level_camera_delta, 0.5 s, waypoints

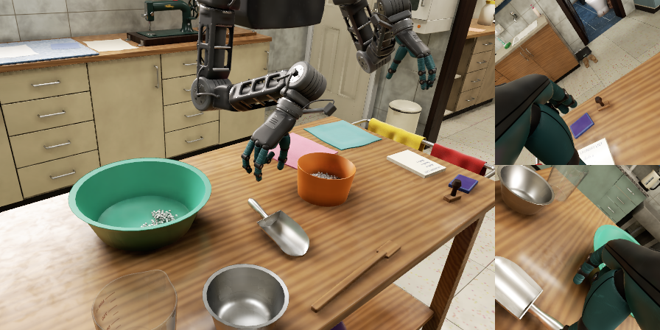R 73 458 849, -3 100 8, -75 3 -66, 36, tips 15 7 125, 21 83 125, 6 33 84, -13 83 122. L 484 314 1176, 0 100 0, -64 0 77, 96, tips 15 12 123, 21 -106 124, 4 -106 125, -13 -107 122. Camera 602, 2 47 88, 100 -5 0

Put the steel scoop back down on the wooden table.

R499498501501500502501t500500500i500500500m501500499 L500500500
